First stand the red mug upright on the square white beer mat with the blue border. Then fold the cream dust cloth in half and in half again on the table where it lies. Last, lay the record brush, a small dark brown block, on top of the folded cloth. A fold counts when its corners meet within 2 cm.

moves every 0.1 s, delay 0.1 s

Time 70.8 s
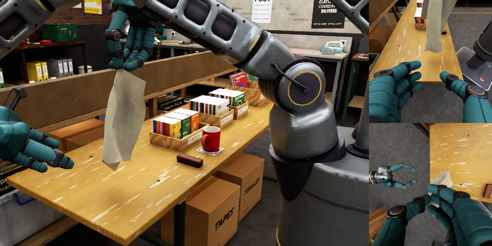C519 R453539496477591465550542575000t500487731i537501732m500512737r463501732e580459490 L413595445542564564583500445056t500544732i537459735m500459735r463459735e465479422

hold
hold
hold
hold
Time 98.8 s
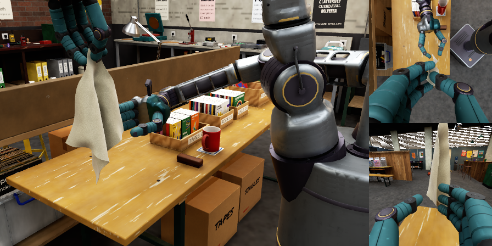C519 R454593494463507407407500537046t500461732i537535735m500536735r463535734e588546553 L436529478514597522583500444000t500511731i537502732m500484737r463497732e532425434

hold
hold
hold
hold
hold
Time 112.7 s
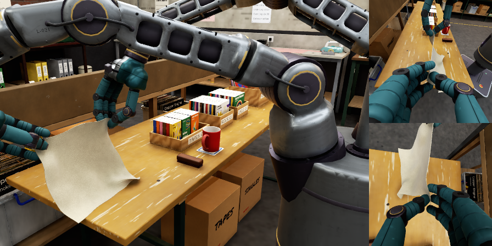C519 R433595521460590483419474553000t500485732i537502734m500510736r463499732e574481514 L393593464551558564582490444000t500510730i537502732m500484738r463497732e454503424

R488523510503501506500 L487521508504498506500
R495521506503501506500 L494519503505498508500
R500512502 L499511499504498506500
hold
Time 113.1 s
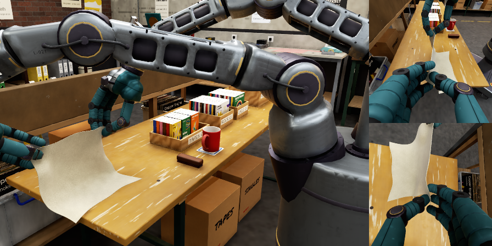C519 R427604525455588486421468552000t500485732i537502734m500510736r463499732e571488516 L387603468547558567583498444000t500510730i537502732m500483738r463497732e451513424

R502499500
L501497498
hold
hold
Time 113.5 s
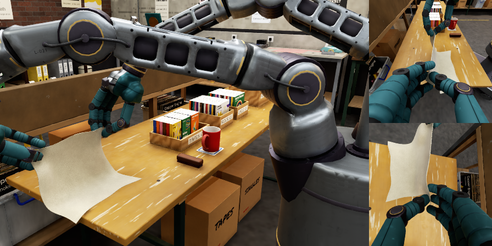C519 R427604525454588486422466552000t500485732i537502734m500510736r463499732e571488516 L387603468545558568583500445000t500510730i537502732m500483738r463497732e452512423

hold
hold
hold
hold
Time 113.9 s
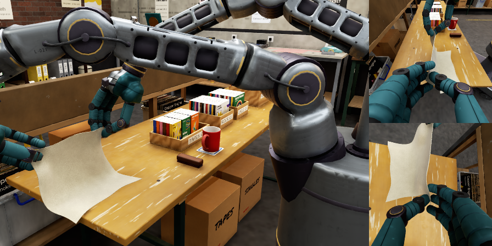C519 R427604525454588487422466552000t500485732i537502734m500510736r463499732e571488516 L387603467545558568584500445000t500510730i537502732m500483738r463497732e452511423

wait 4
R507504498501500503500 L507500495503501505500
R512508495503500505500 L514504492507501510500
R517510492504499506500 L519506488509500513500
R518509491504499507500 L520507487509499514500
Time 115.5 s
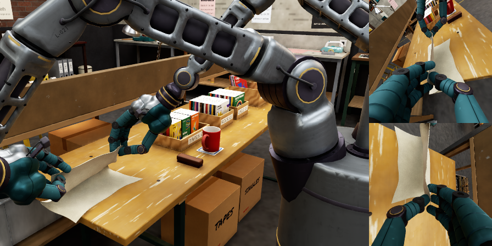C519 R445620516431573500435438544000t500485732i537502733m500510736r463499732e581473515 L408618457519549585570554453000t500509730i537502732m500483738r463497732e463492405

R520520489503500504500 L523520487505501508500
R519521489503500503500 L522522487504501507500
R519521491502500503500 L521522488504500506500
R518520490502499503500 L522522488504500506500
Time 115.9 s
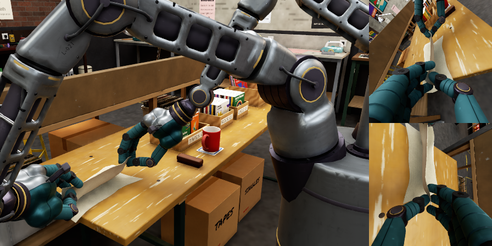C519 R453628512426568504439432541000t500485732i537501733m500510736r463499732e578474513 L417627452514544589563565458000t500509730i537502732m500483738r463497732e464496397

R516518492502499502500 L519519489503500505500
R512513493502500501500 L515514491502500504500
R508507496 L509507495
R504502499500500500500
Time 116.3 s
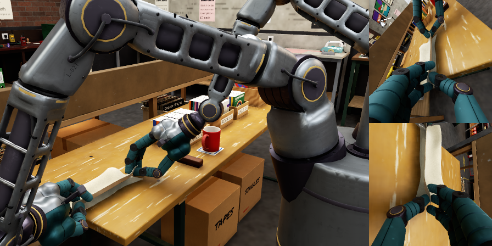C519 R459636509424565505441429539000t500485732i537501733m500510736r463499732e575478512 L423635449511540591559571461000t500508729i537502732m500482738r463496732e465502390

hold
hold
hold
hold
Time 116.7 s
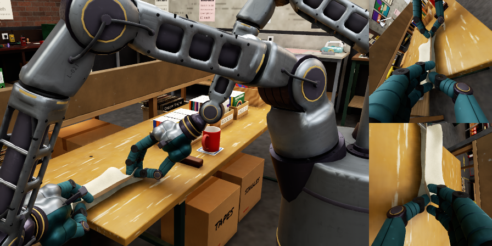C519 R459636509424565505441429539000t500485732i537501733m500510736r463499732e574479512 L423635449511541591559571461000t500508729i537502732m500482738r463496732e465502390

R501497500
hold
hold
L501498498
hold
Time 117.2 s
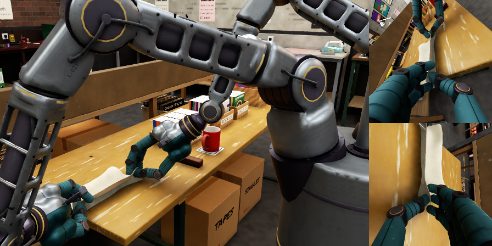C519 R459636509424565505441429539000t500485732i537501733m500510736r463499732e574479512 L423635449511541591559571461000t500508729i537502732m500482738r463496732e465502390

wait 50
R503497499 L501499498
R504496498 L501500496
R505496497 L501501495
R505496497 L501501495
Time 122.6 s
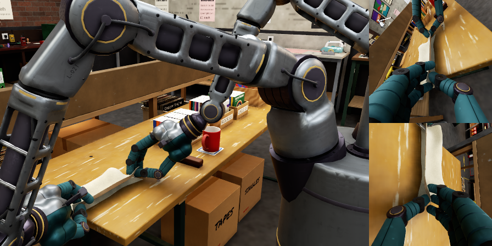C519 R460635508424565505441429539000t500485732i537502733m500510736r463499732e574478512 L424636448511541591559571461000t500508729i537502732m500482738r463496732e465502390

hold
R503498500
hold
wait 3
R502497501t500513494r500501500 L500497498t500493497m500516493r500501500
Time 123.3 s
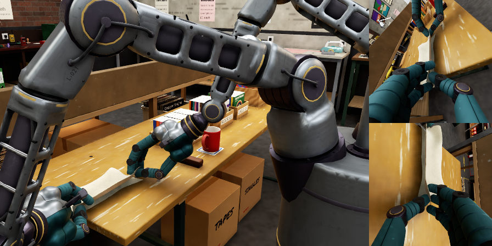C519 R460635507424565505441429539000t500485732i537502734m500510736r463499732e575478511 L424637448511541591559571461000t500508729i537502732m500482738r463496732e465503389

R502495501t500506496i500503499m500496497r500507501 Lt500500499i500493501m500510494r500495501
R502495501t500495499i500515501m500507498r500519503 L500496498t500511501i500481502m500500496r500486502
R501496500t500488500i500516500m500514499r500524503 Lt500518502i500477502m500494496r500480502
Rt500487501i500518501m500513499r500519502 Lt500518503i500481502m500492498
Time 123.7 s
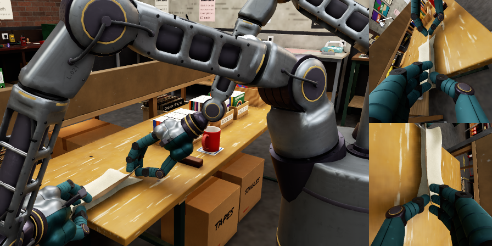C519 R461634508424565505441429539002t500483731i537511734m500514735r463511733e575477511 L423636447511541591559571461002t500514730i537490733m500484735r463487733e465503389

R501497499t500491501i500511501m500509500 Lt500511502
hold
Rt500499500r500501500 Lt500502500
hold
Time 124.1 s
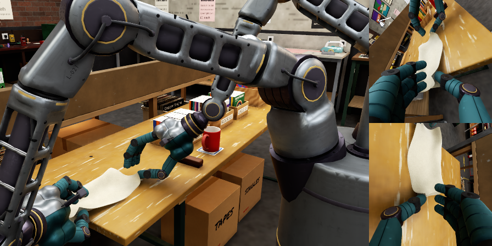C519 R461634508424565505441429539024t500472732i537525735m500525734r463525735e576477512 L423636447511541591559571461023t500526731i537476735m500475734r463475734e465503389

hold
Lt500502501
Lt500503501
R502498499 L502498498
R512497498 L503498489
R524495498 L504496478t500503501
R531488499 L504489470
R531481500 L502480469t500500501
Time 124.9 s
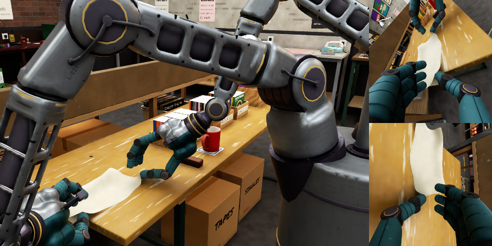C519 R465633507425565505441429539024t500472732i537525735m500525734r463525735e577475512 L424636443511541590559571461025t500528732i537476735m500475734r463475734e466503388

R525472502e521475498 L499472472500501501500t500499500
R518467503499500499500 L496467478500502501500
R508470503498500497500 L493470487499505503500
R502479504498501494500 L491477496497509506500
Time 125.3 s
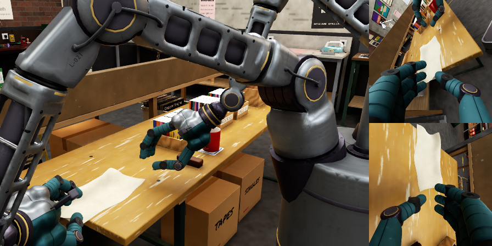C519 R476623508424565505442429539024t500472732i537525735m500525734r463525735e587464513 L424626432511542590557571460025t500528732i537476735m500475734r463475734e469498385

R495487505497501493500 L488484504496512509500
R492491505497502492500 L487488508496514510500
R492492506497502492500 L488489509496515511500
R493491504497502492500 L489489509495514511500
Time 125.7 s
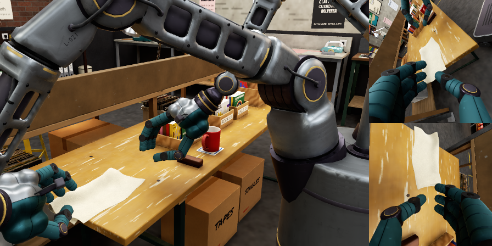C519 R475618510431572504436436543024t500472732i537525735m500525734r463525735e592458511 L419619431520548585542575448025t500528732i537476735m500475734r463475734e469493390

R493492505496502492500 L489489509495514511500
R493492505496502493500 L489489509495514511500
R492493505497502493500 L489490509495514511500
R492493505497502493500 L489489509495514511500
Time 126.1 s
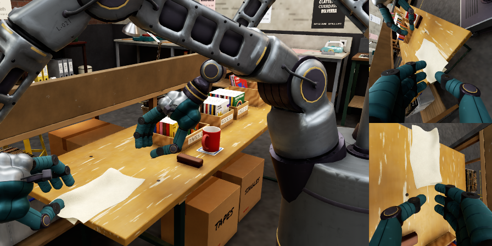C519 R472616513440580501431447549025t500472732i537525735m500525734r463525735e592457509 L414616435529558576517575437025t500528732i537476735m500475734r463475734e467489397

R492493504497502492500 L489489509495514511500
R493493505497502492500 L490488509495513511500
R492493505497502493500 L491489509495513511500
R492493505497502493500 L490489508495514511500
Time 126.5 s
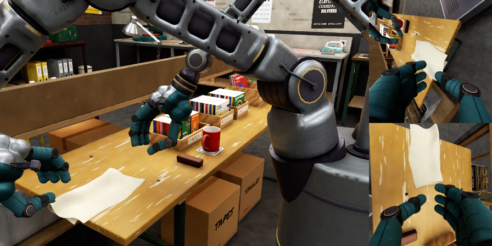C519 R468614515450587498426459553025t500472732i537525735m500525734r463525735e590458507 L410612438533568565491571430025t500528732i537476735m500475734r463475734e467485404

R492493505497502493500 L490489509495514511500
R492493504497502493500 L489489509495513511500
R493494504498502494500 L491490508495512510500
R494494504498502495500 L493491506496511509500
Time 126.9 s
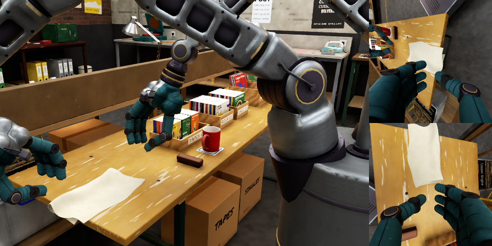C519 R465612517460592495424470557025t500472732i537525735m500525734r463525735e586461506 L405609442534578553466563430025t500528732i537476735m500475734r463475734e468479411

L496493503
L499496501499502502500
L501498499
hold
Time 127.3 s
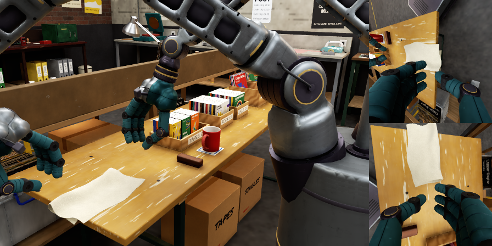C519 R463611518465594493423476559025t500472732i537525735m500525734r463525735e583464505 L402607444533582547454557432025t500528732i537476735m500475734r463475734e469476414

hold
hold
L509501508496500503500t500505500i500494500m500495500r500495500
L517504518492500506500t500510500i500489500m500489500r500489500
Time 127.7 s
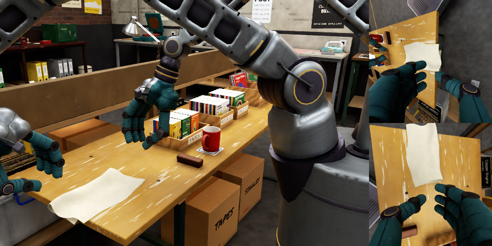C519 R463611518465593494423475559025t500472732i537525735m500525734r463525735e583463505 L402607444532582547454557432025t500528732i537476735m500475734r463475734e469476414

L524505528488500509500t500515499i500484500m500485500r500484500
R502498500500500500500 L527506530485499510500t500517499i500483500m500483500r500482500
L529506532484500511500t500519500i500482500m500482500r500482500
L529507533483500511500
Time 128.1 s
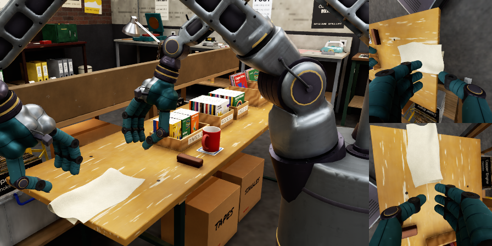C519 R463611518465593493423475559025t500472732i537525735m500525734r463525735e583463505 L410612453523591534450541424053t500542732i537460735m500460734r463460735e478461424

L529508533483500510500t500508500
L528511532484500510500
L524519528486501509500r500499500e505494525
L520528523488501507500e492505522
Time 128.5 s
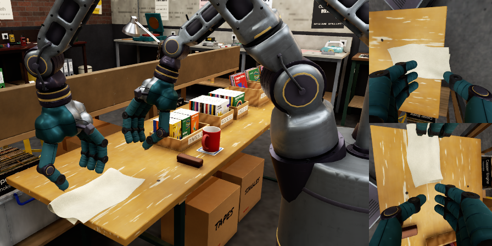C519 R463611518465593493423475559025t500472732i537525735m500525734r463525735e583464505 L422617466507599512446514417079t500555732i537448735m500448734r463448735e489449436

R500498499 L513534515493501504500e482515518
L508535508e478520513
L505528502e480519507
L503519499e485515504
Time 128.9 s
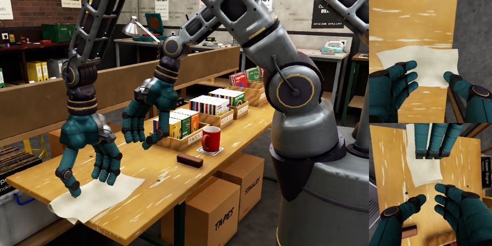C519 R463611518465593493423475559025t500472732i537525735m500525734r463525735e583463505 L427631473500600500445500417080t500555732i537447735m500447734r463447735e485452444

R502497499 L502511499e489512502
L501508500
L501504500
hold
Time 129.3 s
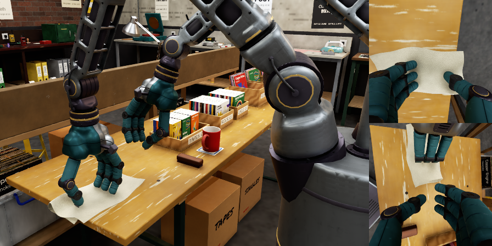C519 R463611518465593494423475559025t500472732i537525735m500525734r463525735e583463505 L428638473501600501445501417080t500555732i537447735m500447734r463447735e481456445

hold
hold
hold
L497499500500501500500t500501500
L494499501500502500500
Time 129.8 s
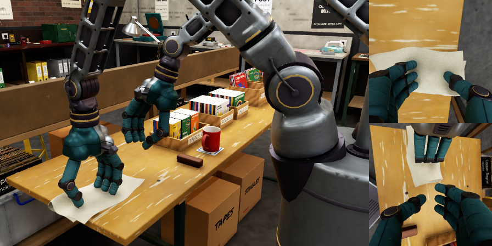C519 R463611518465593494423475559025t500472732i537525735m500525734r463525735e583463505 L428638473500600501445501417079t500555732i537447735m500447734r463447735e481456445

L493499502500503500500
L493499502500503500500
L493498502501503500500
L494499502501503500500
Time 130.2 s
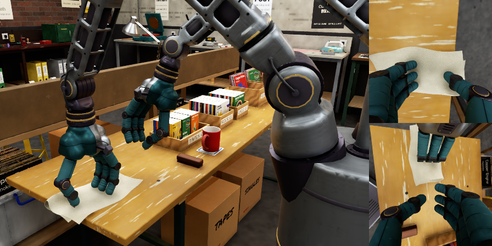C519 R463611518465593494423475559025t500472732i537525735m500525734r463525735e583463505 L424638474501600500441501419080t500556732i537447735m500447734r463447735e479458446

L496499501
hold
hold
hold
hold
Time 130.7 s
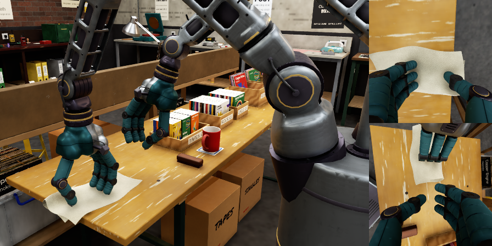C519 R463611518465593494423475559025t500472732i537525735m500525734r463525735e583463505 L423638475501600500440501420080t500556732i537448735m500447734r463447735e478459446

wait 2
Li500499500
Lt500500501
L501492499
L501481499
L501472498503498500500
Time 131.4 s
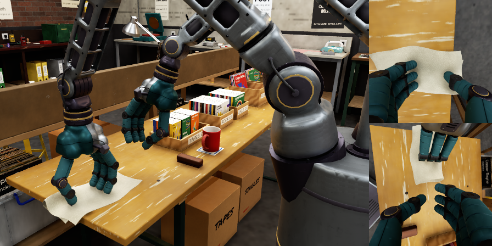C519 R463611518465593494423475559025t500472732i537525735m500525734r463525735e583463505 L423637475501600501440501420080t500556732i537447735m500447734r463447735e479458445

L501471497507494499500
L501479496507494498500t500500499
L501490498
hold
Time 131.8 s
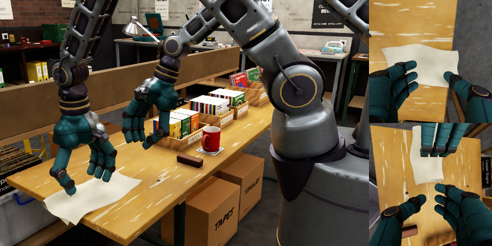C519 R463611518465593494423475559025t500472732i537525735m500525734r463525735e583463505 L423627474501600508445507417080t500555732i537447735m500447734r463447735e485452440

R501499500 L501499500
L501498499
hold
L501496498501499500500t500497500i500504500m500503500r500503500
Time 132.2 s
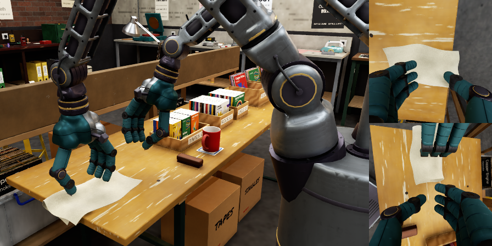C519 R463611518465593493423475559025t500472732i537525735m500525734r463525735e583463505 L423627474502600508445508417080t500556732i537447735m500447734r463447735e485453439

R501498499 L501492493506494499500t500491500i500509500m500509500r500509500
L501488486512490497500t500488500i500512500m500512500r500512500
L500489479515488497500t500488500i500512500m500512500r500512500
L499494477515488497500t500498500i500502500m500501500r500501500e498505473
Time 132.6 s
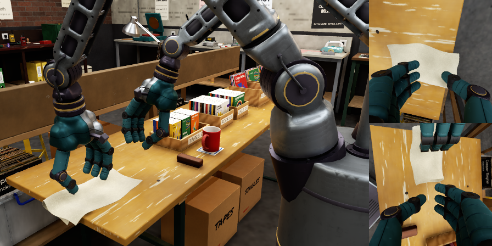C519 R463611518465593493423475559025t500472732i537525735m500525734r463525735e583463505 L423624471503598518453517413062t500547732i537457735m500457734r463457735e486451434

L500498477515488496500t500494498i500504499m500503499r500503499e494509473
L500500477515488496500t500499500i500501500m500500501r500501500e493512469
L499500475515487497500t500495499i500504499m500504499r500504499
L500500476515487497500t500492498i500505499m500505499r500505499
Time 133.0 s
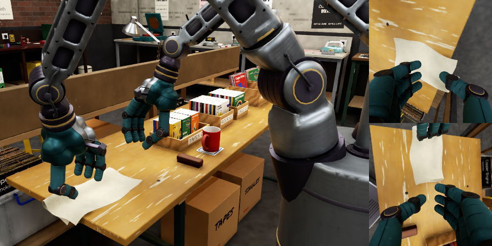C519 R463611518465593493423475559025t500472732i537525735m500525734r463525735e583463505 L422624463502593537470536412054t500542731i537461734m500460735r463460734e486453423

L501500476515487497500t500501501i500500501m500501500r500499500
L501500477515488497500t500497500i500502500m500502500r500501500
L501500477516488497500t500503502i500499501m500498501r500498501
L500500477516488497500t500501501m500500501r500500501
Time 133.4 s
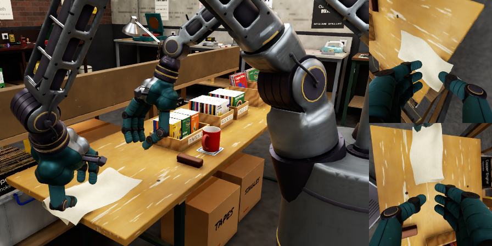C519 R463611518465593494423475559025t500472732i537525735m500525734r463525735e583463505 L421624454498583555488555417048t500539731i537463734m500463734r463462734e486457410

L501501476515487497500i500499500e493522469
L501501476515487497500e491522476
L501501477514488498500e490524478
L501506476512489498500e490526479
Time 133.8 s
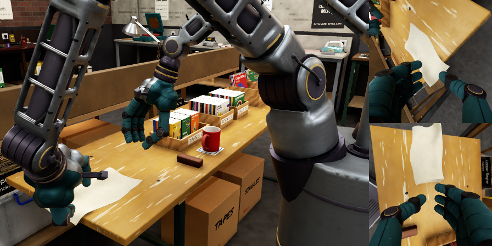C519 R463611518465593494423475559025t500472732i537525735m500525734r463525735e583463505 L421624445490570570505571430049t500540732i537462734m500462735r463462735e484464398

L501518479508493499500e487530479
L500531485e484535480
L500537493e484536483
L501536500e486532488
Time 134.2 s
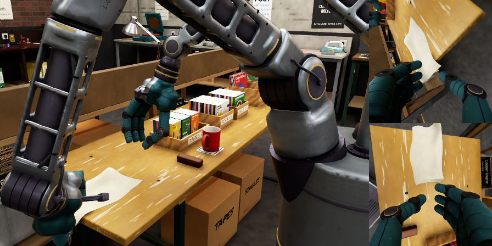C519 R463611518465593494423475559025t500472732i537525735m500525734r463525735e583463505 L420633438485563576512577438049t500540732i537462734m500462735r463462735e479475390

L502526506e489523494
L502516510e492513498
L503507511
L503503512
